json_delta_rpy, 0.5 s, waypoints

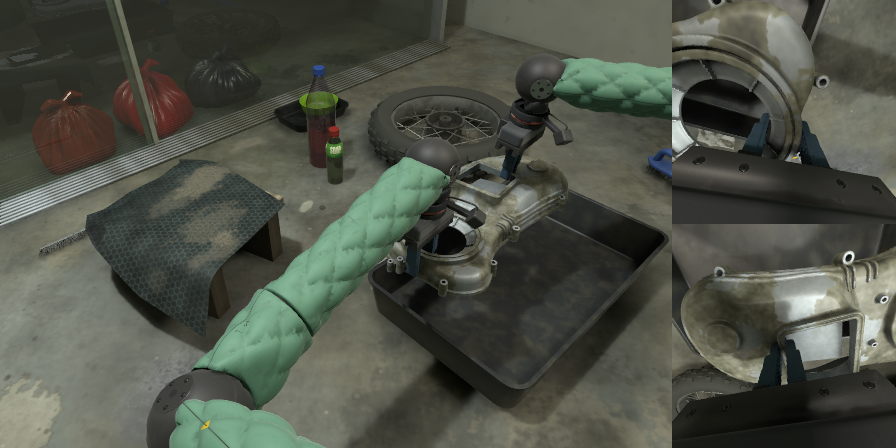R 680 -508 277, 10 2 -99, -9 100 1, 8. L 657 -215 222, -1 2 -100, -10 99 2, 38. Camera 233 342 870, 60 -50 -63, -66 -75 -3

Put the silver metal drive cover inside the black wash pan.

{"right": {"position": {"x": -74.3, "y": -81.9, "z": -52.8}, "rotation": {"roll": 0.2, "pitch": -0.1, "yaw": 0.1}, "grip": 0.00}, "left": {"position": {"x": -75.2, "y": -87.4, "z": -51.4}, "rotation": {"roll": -1.4, "pitch": -0.3, "yaw": -1.2}, "grip": 0.00}}
